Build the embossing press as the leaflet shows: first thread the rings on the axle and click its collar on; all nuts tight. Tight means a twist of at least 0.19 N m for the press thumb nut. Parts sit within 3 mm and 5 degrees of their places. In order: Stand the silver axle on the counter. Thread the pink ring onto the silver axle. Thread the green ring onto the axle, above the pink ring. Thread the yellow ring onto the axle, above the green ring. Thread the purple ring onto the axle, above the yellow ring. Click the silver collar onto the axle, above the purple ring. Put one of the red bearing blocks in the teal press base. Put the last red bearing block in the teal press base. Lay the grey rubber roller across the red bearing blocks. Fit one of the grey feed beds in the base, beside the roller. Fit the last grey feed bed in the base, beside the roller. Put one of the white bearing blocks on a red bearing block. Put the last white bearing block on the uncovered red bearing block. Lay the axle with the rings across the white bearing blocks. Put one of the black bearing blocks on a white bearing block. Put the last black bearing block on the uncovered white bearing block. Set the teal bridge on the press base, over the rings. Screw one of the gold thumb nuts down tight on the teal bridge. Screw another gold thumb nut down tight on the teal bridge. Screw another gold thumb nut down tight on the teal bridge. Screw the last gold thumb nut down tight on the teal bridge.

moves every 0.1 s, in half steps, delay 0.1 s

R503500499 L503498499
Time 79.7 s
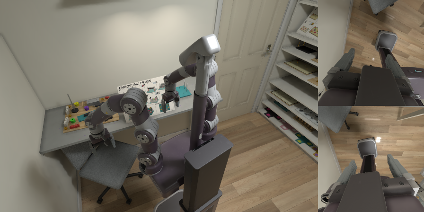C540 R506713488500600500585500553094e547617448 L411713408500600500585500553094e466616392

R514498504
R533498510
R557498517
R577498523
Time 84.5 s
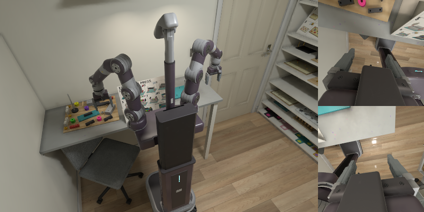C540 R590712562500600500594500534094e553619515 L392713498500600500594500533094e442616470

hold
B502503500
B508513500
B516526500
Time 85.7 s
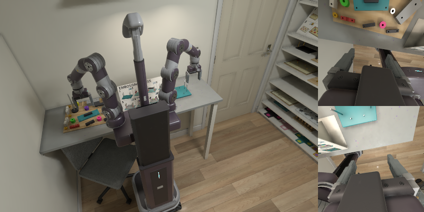C540 R554712569501600500594500533094e518619523 L355713505501600500594500533094e407616477

hold
hold
hold
hold
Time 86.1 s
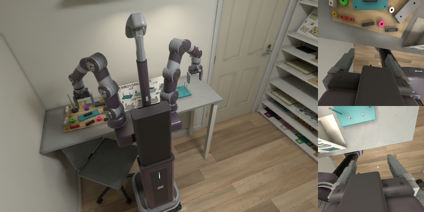C540 R556712568500600500594500533094e518619523 L357712505500600500594500533094e407616478

hold
hold
hold
hold
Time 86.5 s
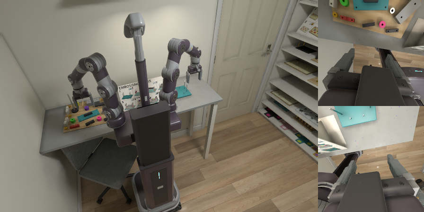C540 R555712569500600500594500533094e518619523 L357713505500600500594500533094e406616478

L498514512506500502500
L497532528513500504500
L499548542521500507500
L500558551527500509500
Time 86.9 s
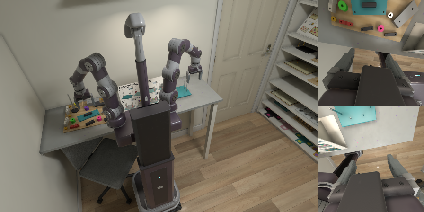C540 R555712569500600500594500533094e518619523 L356719511497600509594500533094e404617480

L501562555530500510500
L502562558530500510500
L501560555528500511500
L500556551528500511500
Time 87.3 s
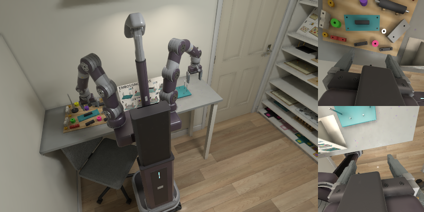C540 R555712569500600500594500533094e518619523 L357733524490595529594499533094e395621485

L499542535520498509500
L499526523515498507500e499532502
Re499502497 L499510510e503518499
L499502502
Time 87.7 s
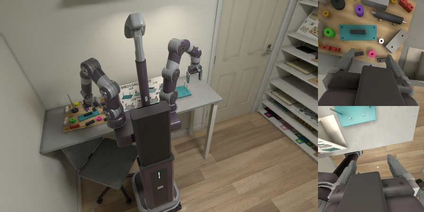C540 R555712569500600500594500533094e517620523 L357741529486591539594500534094e394629487

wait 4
L498498499
hold
hold
L483496507504494501495
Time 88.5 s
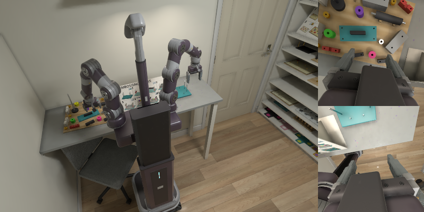C540 R555712569500600500594500533094e518620523 L357740529486591540594500534094e395629486

L463492515505488504486
L448490523507482504500
L436490530508478507491
L430488534510476508500
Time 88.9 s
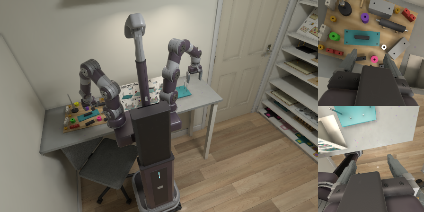C540 R555712569500600500594500533094e518620523 L348739534479589542590501544071e391631489

L431486532510474508490
L429484532510474508500
L429486532510474508491
L431486532510474509500
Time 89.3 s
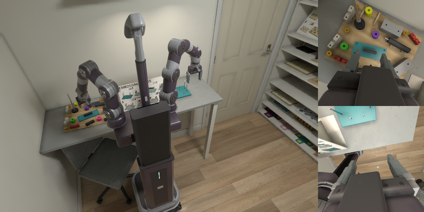C540 R555712569500600500594500533094e518620523 L332736541467584542580501560052e387635492

L431484532510474509491
L431484530510474508500
L432484528510476508497
L449488521508482507500
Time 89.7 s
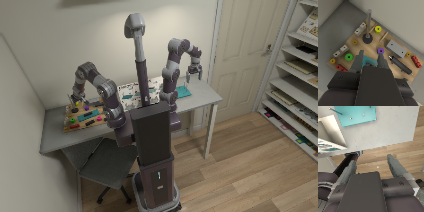C540 R555712569500600500594500533094e518620523 L317734548454579540567500575040e382639497

L468492513506488506500
L485494506
hold
hold
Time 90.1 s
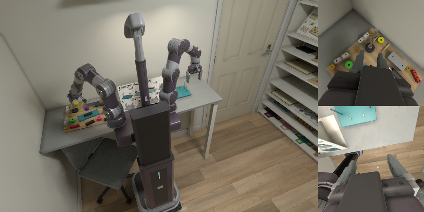C540 R555712569500600500594500533094e518620523 L311733551449577539561500579040e381642498

hold
L490496505
L479496514
L470496522
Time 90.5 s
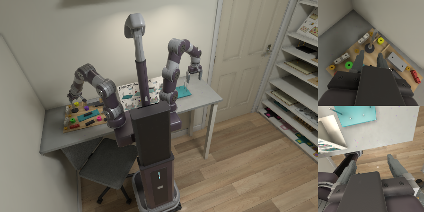C540 R555712569500600500594500533094e518620523 L310733552449576540561500579040e379641499

L462494526
L459494529500498500500
L461494529
L470494522
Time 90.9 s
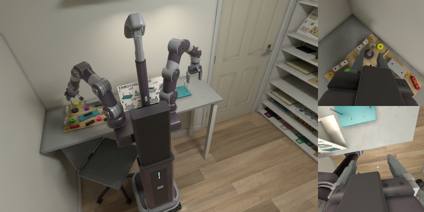C540 R555712569500600500594500533094e518620523 L301732558449577539560500580040e370640506

L482494511
L491494503
L497494501
hold
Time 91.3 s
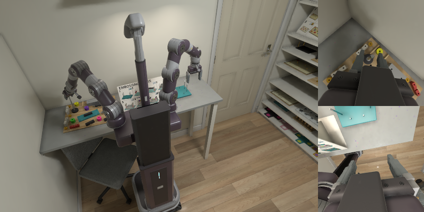C540 R555712569500600500594500533094e518620523 L298732560449577539560500580040e368640507

hold
L501498498500500500460
hold
hold
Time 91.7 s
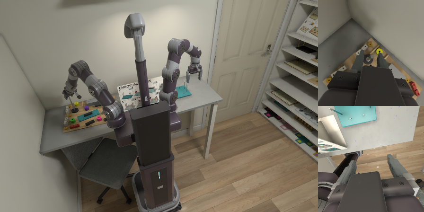C540 R555712569500600500594500533094e518620523 L298732561449577539560500580016e368640508

hold
L501496498
hold
hold
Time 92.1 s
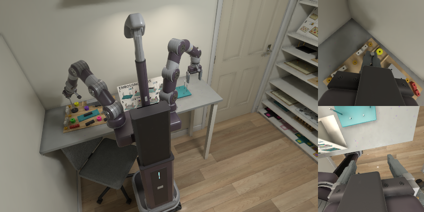C540 R555712569500600500594500533094e518620523 L298732561449577539560500580009e368640508

hold
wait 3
L501494496
hold
hold
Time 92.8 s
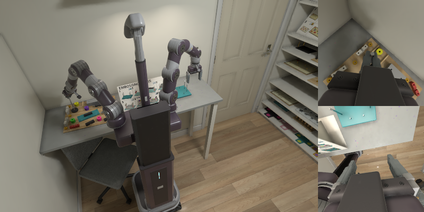C540 R555712569500600500594500533094e518620523 L298731560449577539560500580009e368640507

hold
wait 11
Le501500498
Le506508496
Le508512494
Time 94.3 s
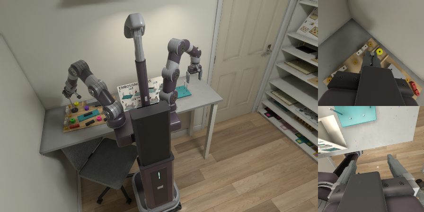C540 R555712569500600500594500533094e518620523 L298731560449577539560500580009e368640507

Le511516491
Le516524488
Le522532484
L503488499e528532480
Re500498500 L501472498e533526475
L503450497
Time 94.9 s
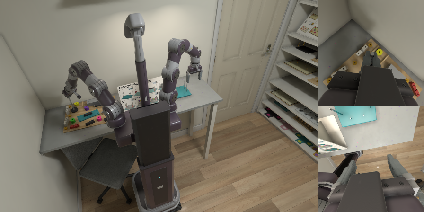C540 R555712569500600500594500533094e518619523 L298730561449576541561499579009e370641507

L496424492
L486414470
L482428444493486502500
L485460436497486501500
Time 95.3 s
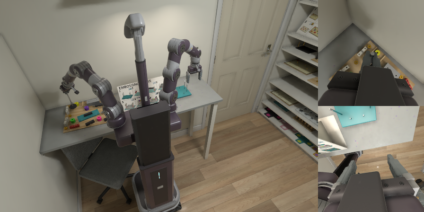C540 R555712569500600500594500533094e518619523 L297717557449577538559500581009e376638500

L485488430500486500500
L486498426500486500500
L486498426500484500500
L487498424500484500500
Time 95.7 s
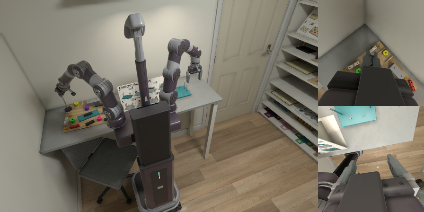C540 R555712569500600500594500533094e518619523 L294715542445577532550500587009e377635494

L487498424500484500500
L487500424500484500500
L487498424498486499500
L487498424498486499500
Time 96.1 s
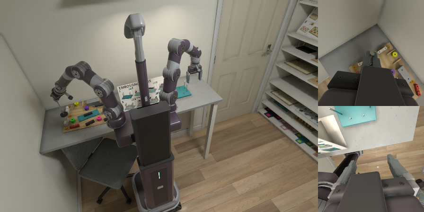C540 R555712569500600500594500533094e518619523 L290715526441577526540500592009e378633489

L487498424500484500500
L487500424500484500500
L487498424500484500500
L489498423500484500500
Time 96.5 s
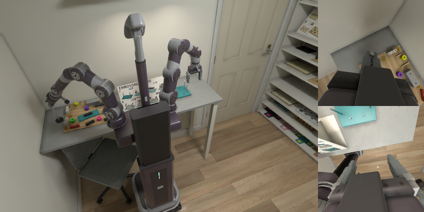C540 R555712569500600500594500533094e518619523 L287715510439577519529500596009e378632483

L489500425500486500500
L487500424500486500500
L485498424500484500500
L487504429500484500500
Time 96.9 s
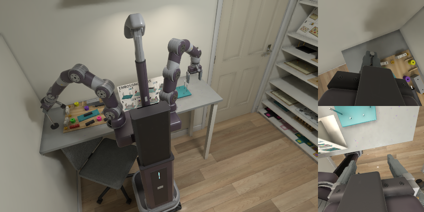C540 R555712569500600500594500533094e518619523 L284715494437577512518500598009e378633479

L489518436500486500500
L492538453499490502500
L497558478
L502556492
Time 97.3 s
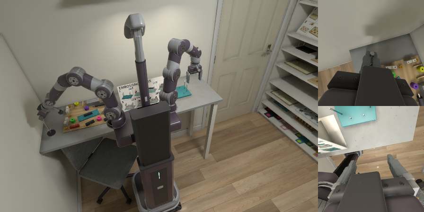C540 R555712568500600500594500533094e518619523 L282723484436576507511500599009e374637476

L504540499
L504520501
L502508501
hold
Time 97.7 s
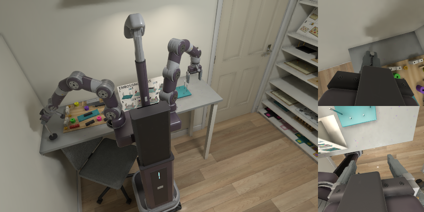C540 R555712569500600500594500533094e518619523 L282729484436576507511500599009e373642476

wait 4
L502498501
L502500501
hold
hold
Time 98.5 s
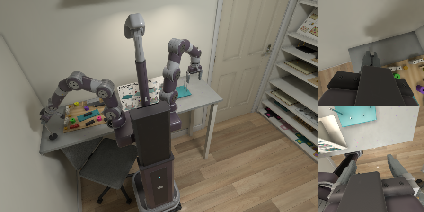C540 R555712568500600500594500533094e518619523 L282730484436577507511500599009e373642476

hold
L502500501
L502504501
L500506500
L501506498
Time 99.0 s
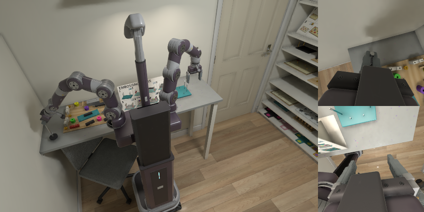C540 R555712568500600500594500533094e518619523 L282731484436577507511500599009e373643476

L503506499
hold
L502502501
L502502501
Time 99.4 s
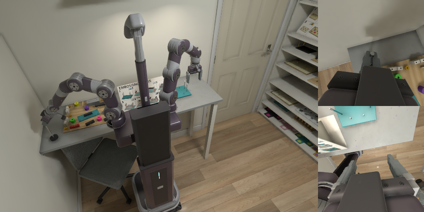C540 R555712568500600500594500533094e518619523 L283732484436577507511500599009e373644476

L502502501
L503502499
L501504498
L501504498
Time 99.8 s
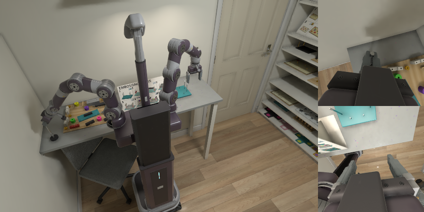C540 R555712568500600500594500533094e518619523 L283733484436576507511500599009e373645476

hold
L502502501
hold
L500498500
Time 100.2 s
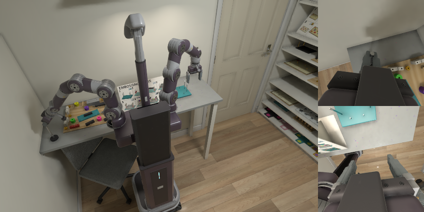C540 R555712568500600500594500533094e518619523 L283734484436576507511500599009e373646476

L500498500
hold
hold
hold
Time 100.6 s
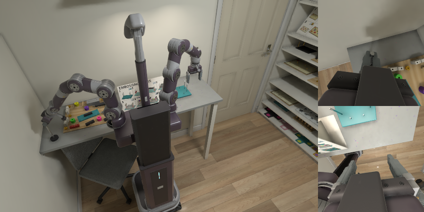C540 R555712568500600500594500533094e518619523 L283734484436576507511500599009e373645476

hold
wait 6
L503500499500500500534
hold
L500498500
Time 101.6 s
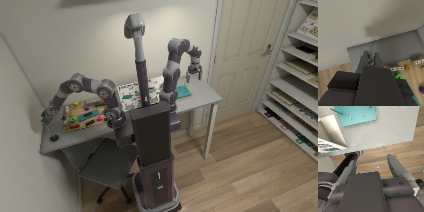C540 R555712568500600500594500533094e518619523 L283734484436576507511500599043e373646476

L500498500
hold
L509498499
L520498498
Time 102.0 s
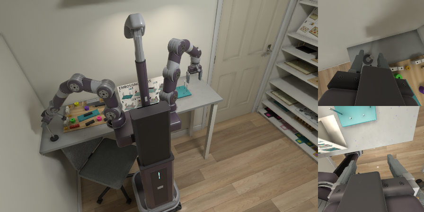C540 R555712568500600500594500533094e518619523 L283734484436577507511500599043e374645476

L535498495
L549498493
L555498493
L557500493
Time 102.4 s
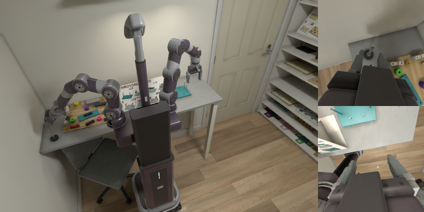C540 R555712568500600500594500533094e518619523 L293733483436576507511500599043e383646475

Re500500500 L546500496e535490497
L528500497e513484498
L514502496499500497500
L505500497
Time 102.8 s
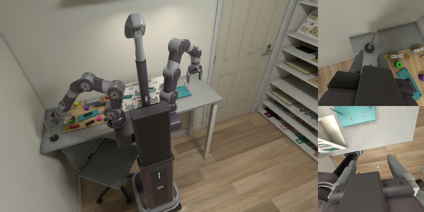C540 R555712568500600500594500533094e518619523 L300733482436576507511500599043e389643475

hold
hold
hold
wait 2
R500494500 L498494499
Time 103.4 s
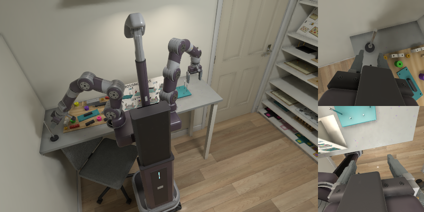C540 R555712568500600500594500533094e518619523 L300733482436577507511500599043e388643475

R500482500e499486497 L500482500e500486500
R500468500e500470500 L501470498e503472499
R501458498e500460500 L500458500e500460500
R501450498e497458497 L500448500e500448500
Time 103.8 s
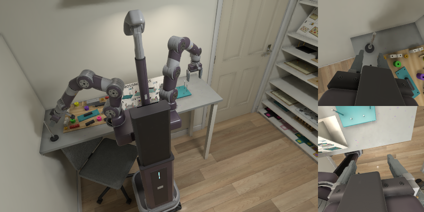C540 R555706569500600500594500533094e517613523 L300727482436577507511500599043e389637475

R500450500e497458497 L500450500e500450500
R500456500e500458500 L501458498e498458499
R500456500e500458500 L500458500e498458499
R500458500e500458500 L500456500e500458500
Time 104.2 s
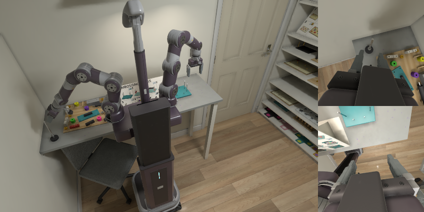C540 R555695569500600500594500533094e517604522 L300717482436577507511500599043e389626475

R500460500e500458500 L500460500e500460500
R501460498e500458500 L500458500e500460500
R501458498e500458500 L500458500e500458500
R500458500e500458500 L501458498e500460500
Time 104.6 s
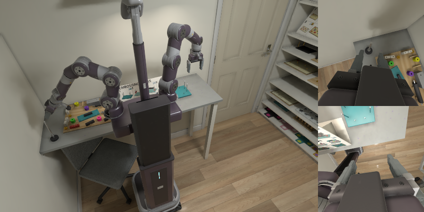C540 R555686568500600500594500533094e517595522 L300708482436577507511500599043e389617475

R500458500e500458500 L501460498e500460500
R500464500e501460503 L500464500e498464499
R500476500e503464505 L500474500e498474499
R500488500
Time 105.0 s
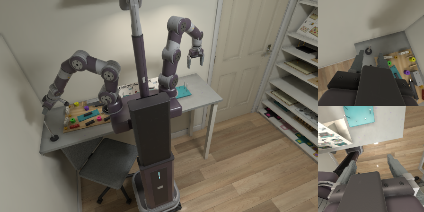C540 R555679569500600500594500533094e518586523 L300700482436577507511500599043e388610475

R501496498
hold
R500498500
hold
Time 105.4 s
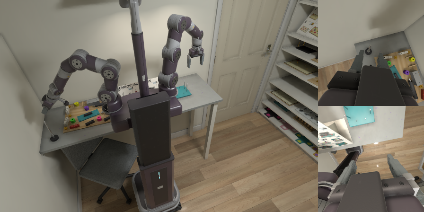C540 R555678568500600500594500533094e518586523 L300700482436577507511500599043e388610475

hold
L502504501498500499500
L506518500494502498500
L512538502489504494500
L520556504481506494500
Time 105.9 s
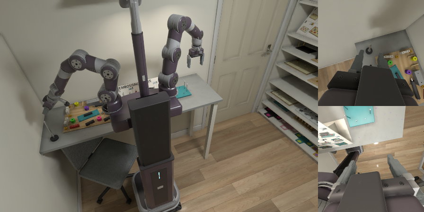C540 R555679568500600500594500533094e518586523 L302704482438578504513504599043e386610476

Re502500501 L526570511475508494500e453510523
Re499500502 L530580518472514495500e441514531
Re500500500 L534584532473522500500e439526539
Re501500498 L541584547476530503500e440536548
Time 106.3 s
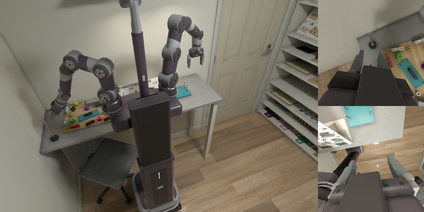C540 R555678569500600500594500533094e518586523 L308722487440580495524524594043e374614483

Re501500498 L550580565484538505500e444544555
Re501500498 L562578581492544506500e448552563
Re500500500 L579576595503548503500e453560567
Re500500500 L596570600513548500500e461564567
